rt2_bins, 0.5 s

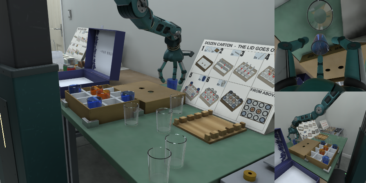R 614 46 73, 0 0 -100, -89 -45 0, 74, tips 0 -45 152, 39 23 152, -39 23 152. Base. Camera -367 -672 363, 69 67 -28, 70 -72 0

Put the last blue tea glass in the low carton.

0 128 128 127 128 128 128 159 128 137 128 120 124 128 135 124 128 128 128 128
